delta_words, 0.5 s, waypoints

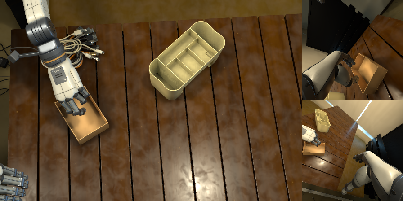R -304 963 151, 0 100 0, 100 0 -5, 96, tips 15 -12 123, 21 106 124, 4 106 125, -13 107 122, -28 104 102. L -170 1178 395, 39 91 -14, -16 22 96, 37, tips 15 -21 124, 23 -73 125, 6 -73 126, -10 -41 66, -21 -39 60. Camera 1266, 2 95 32, 100 -2 0

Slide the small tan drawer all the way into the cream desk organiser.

L right 13 up 7 away 17 cw 32 tipright 6 open 1t500500500r500500500l500500500
